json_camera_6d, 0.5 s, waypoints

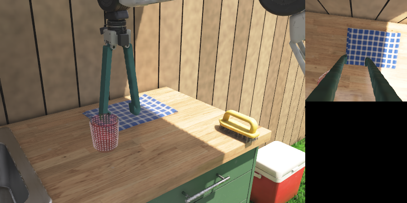R -122 43 1066, -1 92 38, 80 -22 55, 102. Camera 491, 1 -93 -37
{"arm": {"position": [-0.122, 0.043, 1.066], "rotation": [-0.594, -0.312, 0.742, 0.805, -0.221, 0.551], "gripper": 0.102}}

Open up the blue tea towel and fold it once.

{"arm": {"position": [-0.125, 0.068, 1.059], "rotation": [-0.594, -0.306, 0.744, 0.805, -0.216, 0.553], "gripper": 0.045}}
